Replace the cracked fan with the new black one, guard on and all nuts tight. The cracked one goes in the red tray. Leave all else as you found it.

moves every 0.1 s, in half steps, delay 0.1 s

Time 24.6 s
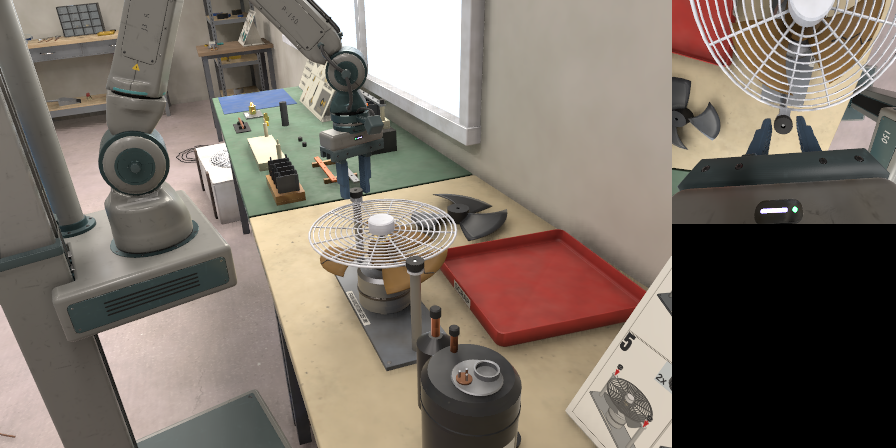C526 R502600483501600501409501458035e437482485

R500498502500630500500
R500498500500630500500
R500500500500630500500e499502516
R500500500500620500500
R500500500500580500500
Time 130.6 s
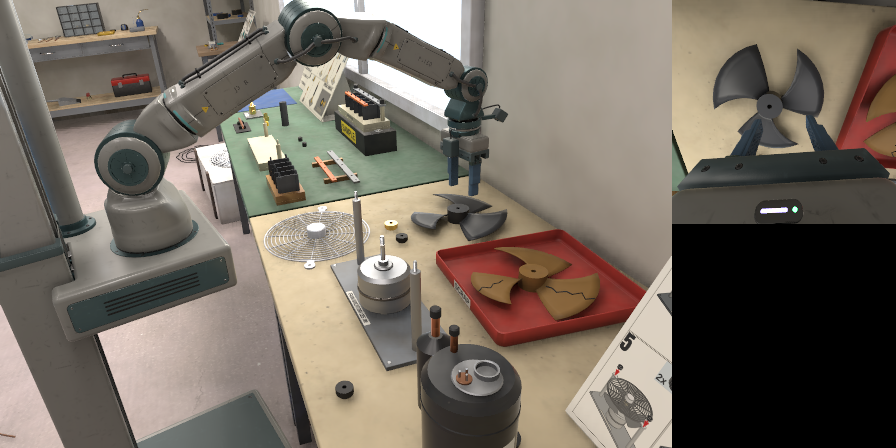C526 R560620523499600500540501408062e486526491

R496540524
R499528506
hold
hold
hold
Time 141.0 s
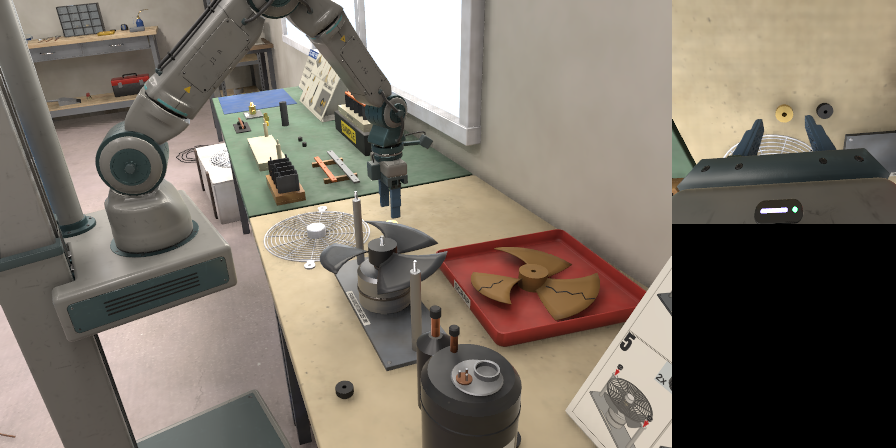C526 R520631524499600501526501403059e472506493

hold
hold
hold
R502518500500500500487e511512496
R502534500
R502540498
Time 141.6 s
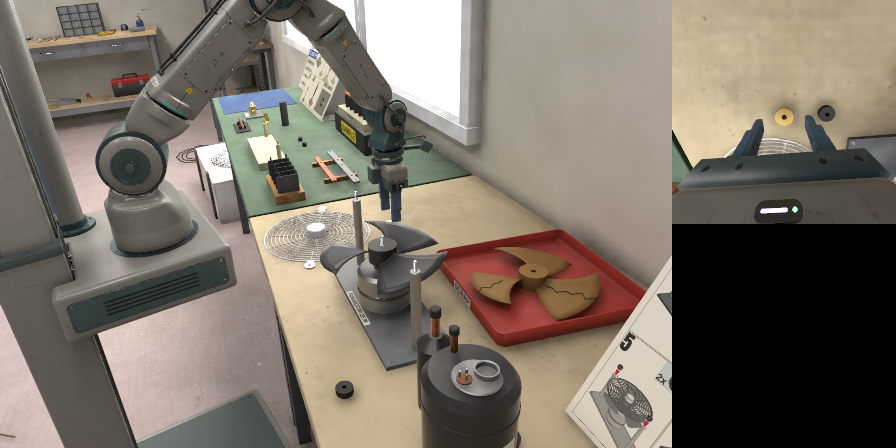C526 R520633524500600501526501403057e473508493

R502532500
R500518500
R500508500
hold
hold
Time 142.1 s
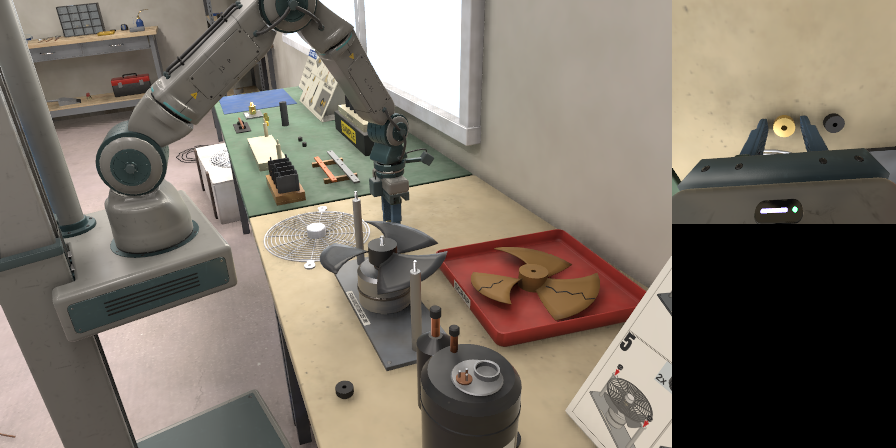C526 R521640524499600501526501403046e476512494

R500500500500500500472
hold
hold
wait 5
R500482500
R500454500
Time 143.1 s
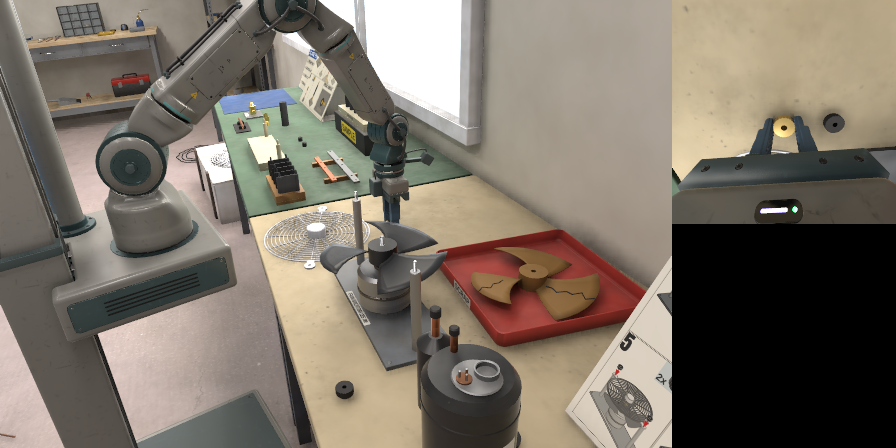C526 R521640524499600501526501403029e476512494

R500422500500496500500
R500400500500490500500
R502388500500476500500
R502382500500454500500
R501382496500436502500
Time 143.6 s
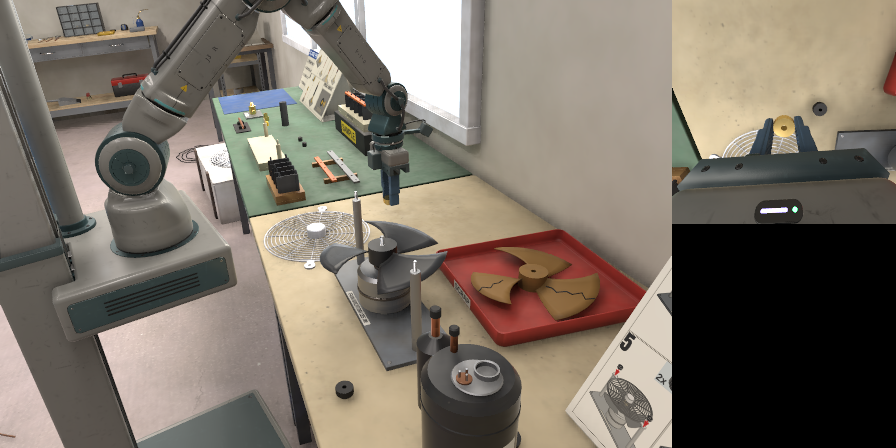C526 R521621524500600501533501406029e468502489

R498384488500426502500
R493398466500424500500
R491418436500422500500
R487448407500422500500
R486476390500422502500
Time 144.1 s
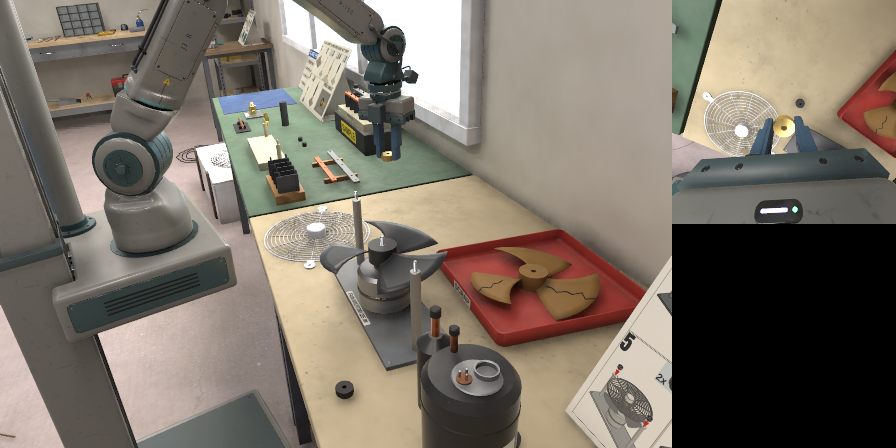C526 R519595517499600500581501442029e456491478

R485494384500422502500
R485498384500422500500e470488436
R485498384500422500500e468490438
R483500384498422500500e467492442
R483500384498422500500
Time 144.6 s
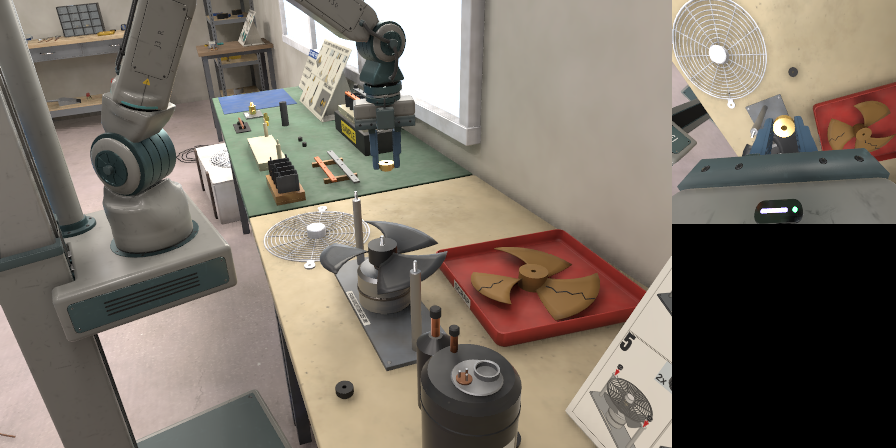C526 R516591488499600500600501505029e447486462

R483498382500422500500
R483498384500426500500
R486500388500432500500
R488508403500448500500
R489520419500468500500
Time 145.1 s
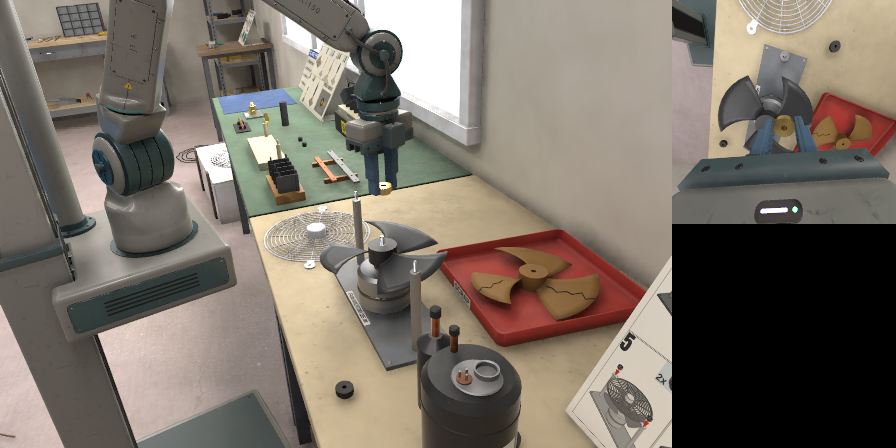C526 R512591459500600499577501564029e439486449

R493530446498484500500
R496534473
R499528492
hold
hold
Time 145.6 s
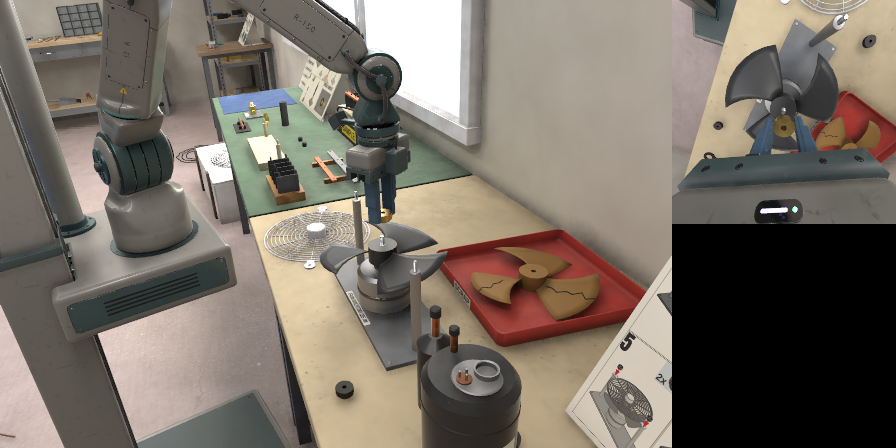C526 R511598447500600499566501575029e440488442

hold
hold
R498500500
R496504501
R493506503
R495510503
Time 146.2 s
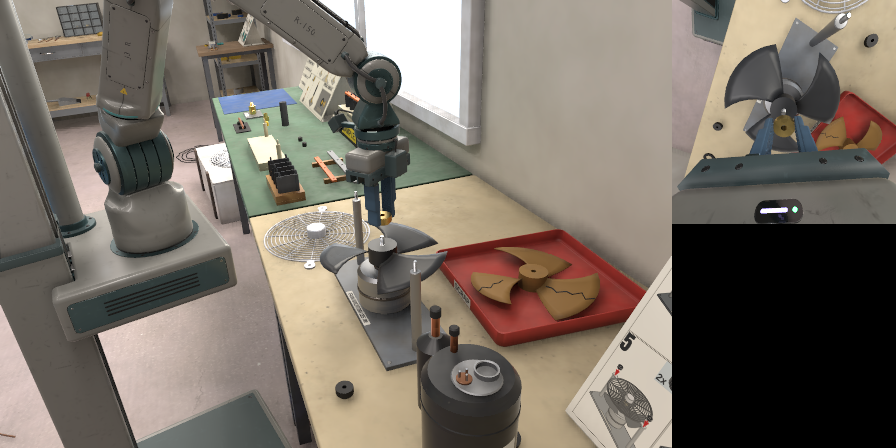C526 R511599447500600498566501575029e440488442

R498510502
R500512500
R500512500
R500512500
R500512500
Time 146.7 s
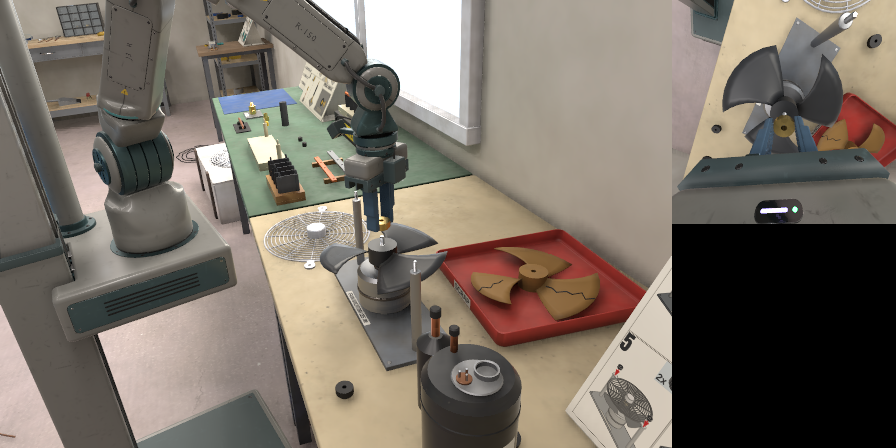C526 R510601447500600499566501575029e441489442

R500512500
R500512500
R500512500
R500512500
R500512500
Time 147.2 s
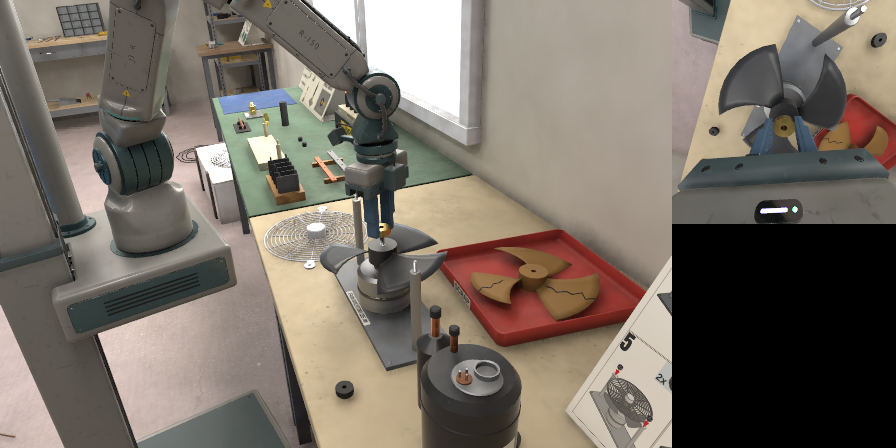C526 R510604447500600498566501575029e442490441

R500512500
R500512500
R500510500
hold
hold
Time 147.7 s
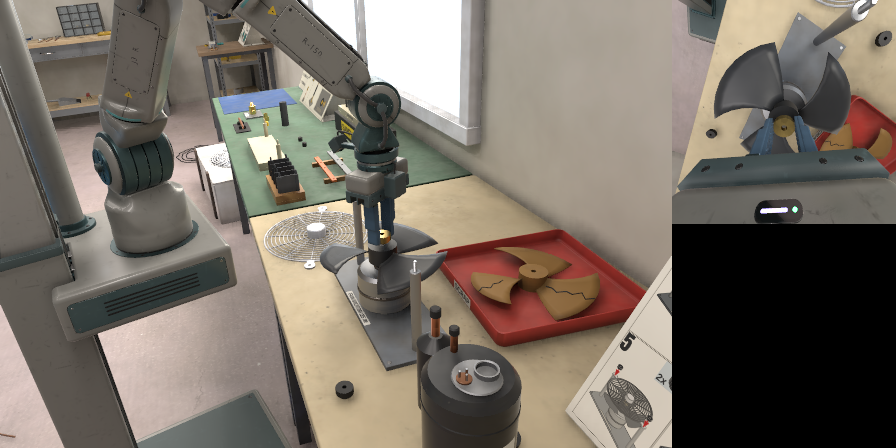C526 R510607447500600498566501575029e444491440

R500500500500508500500
R500500500500546500500
R500502500500588500500
R498502500500614500500
R498502500500618500500
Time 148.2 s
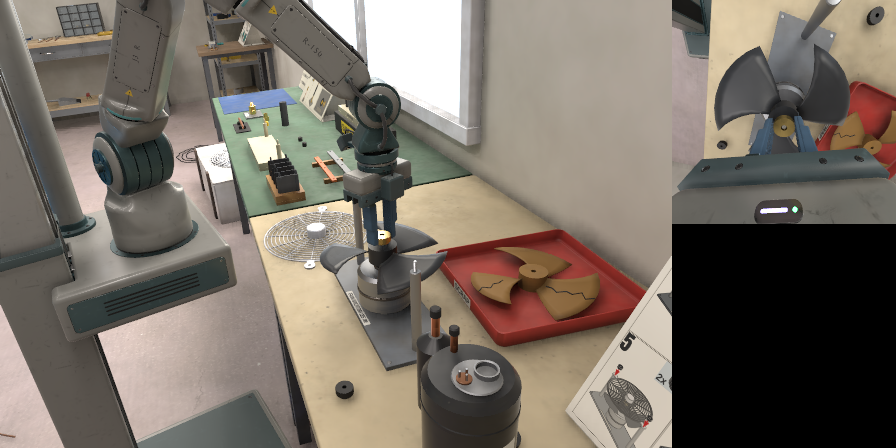C526 R510608448500600499585501553029e445491443

R498502500500620500500
R496502499500620500500
R496502499500620500500e506496525
R494502499500618500500
R494502499500620500500
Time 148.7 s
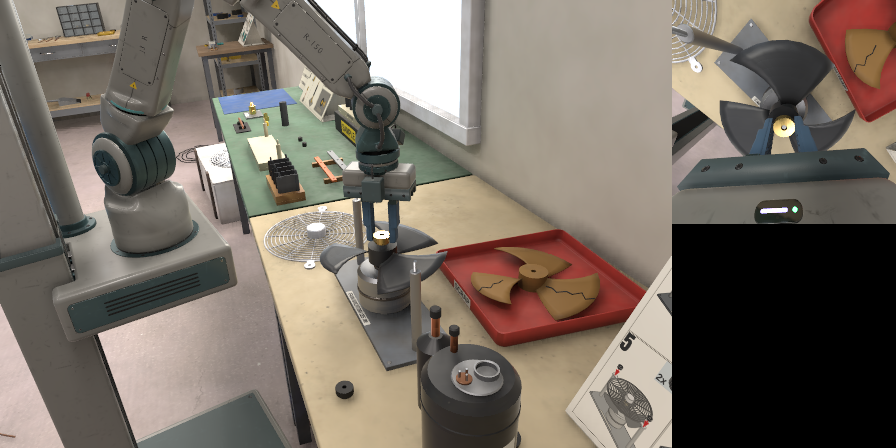C526 R510608448499600500589501455029e447489452

R494502499500620500500
R494502501500620500500
R492502501500618502500
R491504503500620502500
R491504503502620502500
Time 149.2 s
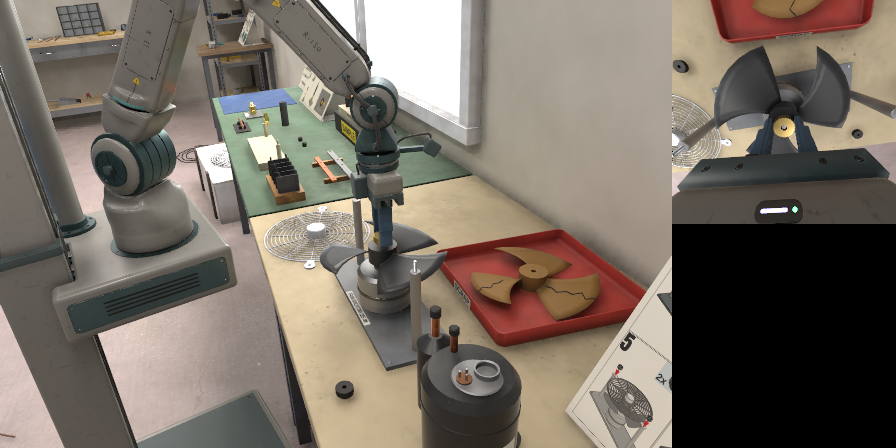C526 R511608449500600501507501400029e448488459

R491504503502620502500
R491504503502618502500
R491504505502618502500
R493504505502620502500
R493504505502620500500
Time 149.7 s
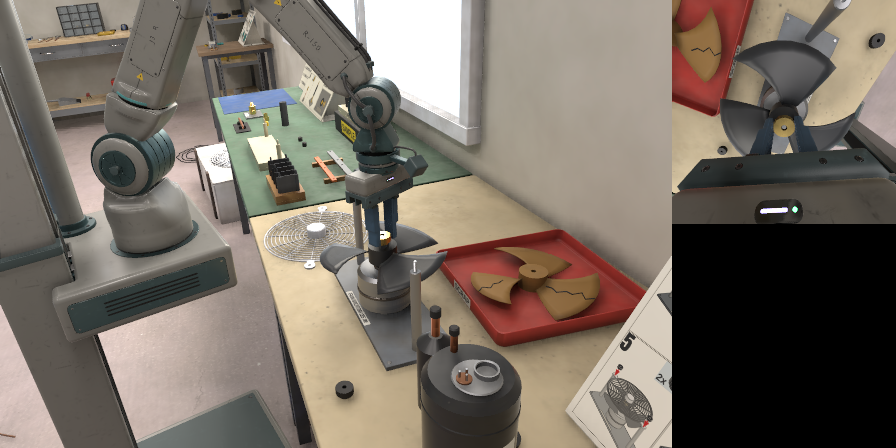C526 R511608449501600500418501443029e450488467

R493504505502620500500
R495504505502618500500e509504522
R495504505502618500500
R495504505502620500500
R497504506502620500500
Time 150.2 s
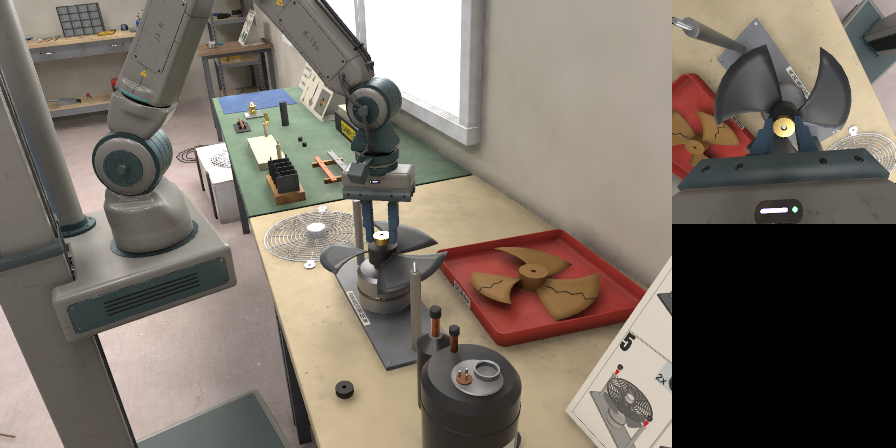C526 R512608448502600499413502550029e453489475

R497504506502620500500
R497504506502610500500
R499504504500572500500
R499504504500530500500
R499504504502506500500
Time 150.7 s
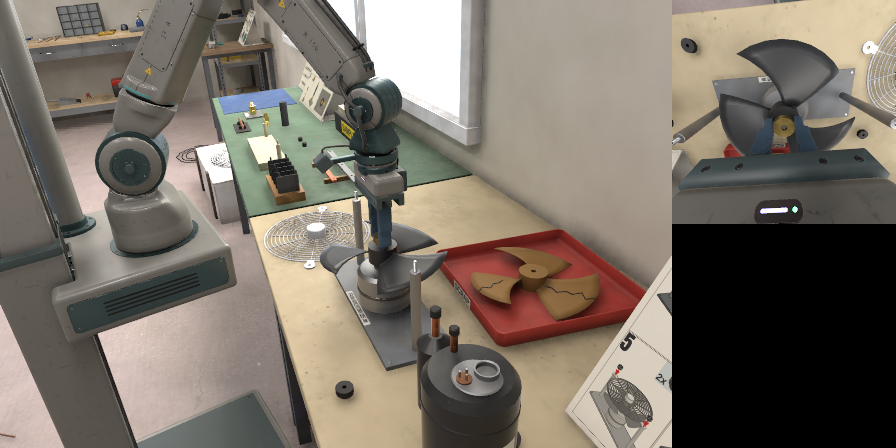C526 R511608447501600498479502598029e454490481

hold
hold
R500500500500500500500
hold
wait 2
R500500500500498500515
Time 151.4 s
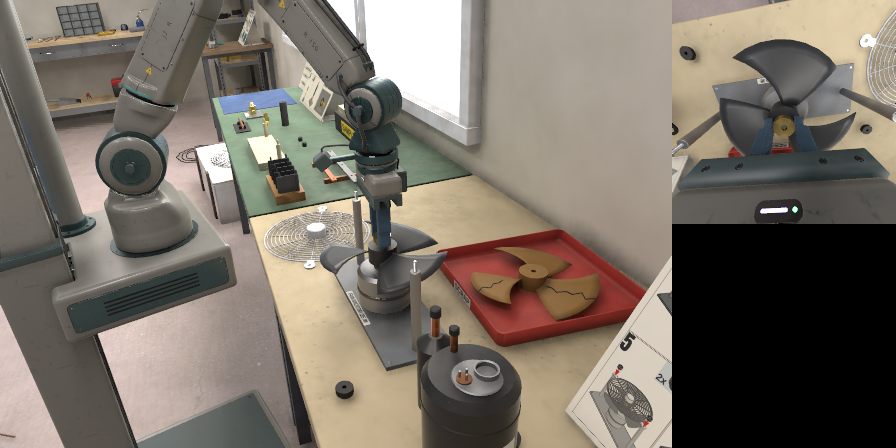C526 R511608447501600499480502598029e454490481

R500500500500498500510
R500500500500500500500
hold
R500500502500482500500
R500504502502434500500
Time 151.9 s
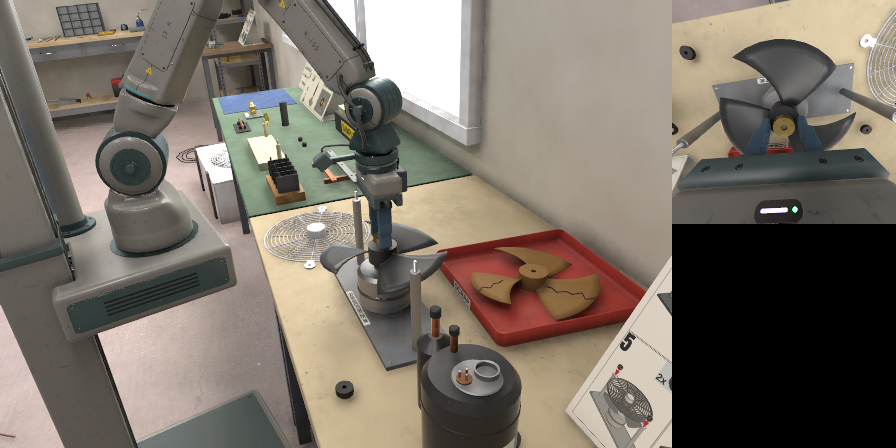C526 R511608448501600499477502597039e454490481

R500504502502392500500
R500502500500372500500
R500498502500370500500
R500498500500370500500
R500500500500370500500
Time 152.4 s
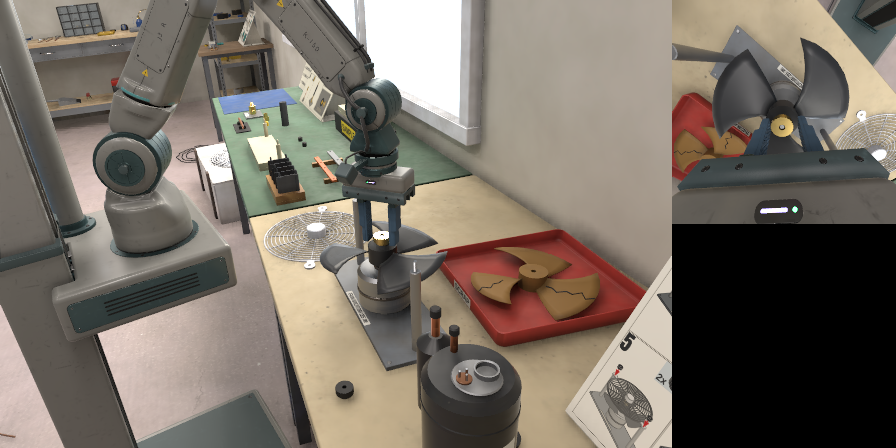C526 R511608449501600500409501541039e453489475

R500500500500372500500
R498498502500372500500
R500498500500370500500
R500498500500370500500
R500500500500370500500e492500462
